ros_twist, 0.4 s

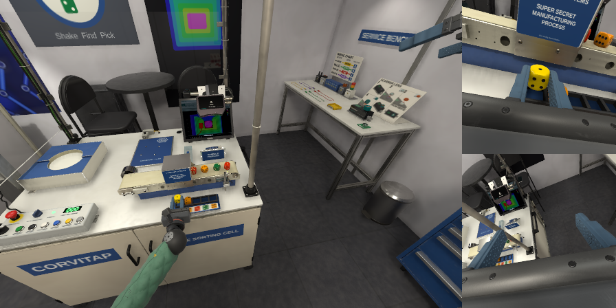R 507 -540 1544, 87 5 -49, -2 -99 -14, 110. L 705 122 926, 100 0 -7, 0 -100 0, 29. Base. Camera 142 -22 1603, 77 -15 -61, -19 -98 0

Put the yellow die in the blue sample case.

right_twist: {linear: {x: 0.000, y: 0.000, z: 0.000}, angular: {x: 0.00, y: 0.00, z: 0.00}}
right_gripper: {position: 0.110}
left_twist: {linear: {x: 0.004, y: -0.003, z: -0.021}, angular: {x: 0.00, y: 0.00, z: 0.00}}
left_gripper: {position: 0.019}
cmd_vel: {linear: {x: 0.000, y: 0.000}, angular: {z: 0.000}}
